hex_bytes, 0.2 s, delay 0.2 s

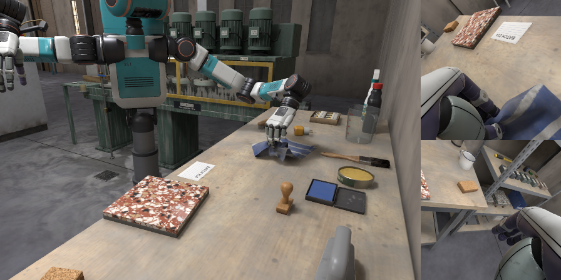R -525 111 745, 0 100 0, 27 0 -96, 93, tips 15 -10 122, 21 103 119, 4 105 123, -13 105 119, -28 101 98. L 224 347 907, 0 100 0, 71 0 70, 0, tips 15 -38 123, 24 -52 120, 7 -52 124, -9 -31 79, -19 -32 71. Camera 411, 0 34 94, 100 0 0

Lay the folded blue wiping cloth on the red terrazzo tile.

8008008008008008000008008008008008008008008008008008008008008008007F8830746800800800FE77FF7EB7F980080080080080080080180B7DC80A7FA7E2
